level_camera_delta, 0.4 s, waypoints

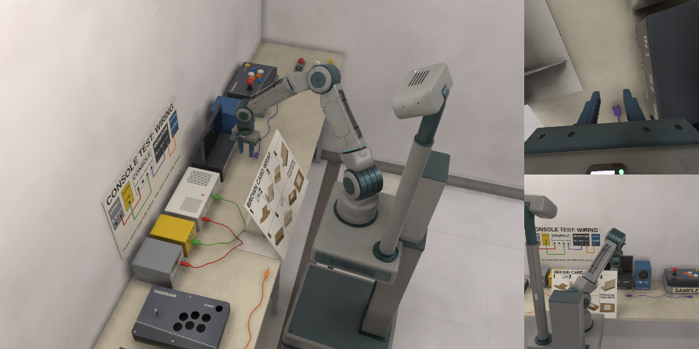R -48 1387 1461, 0 100 -1, -89 0 45, 36. Base. Camera 1505, 1 72 69, 100 -1 0

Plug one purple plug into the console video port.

R543564602500478500500 B500500500
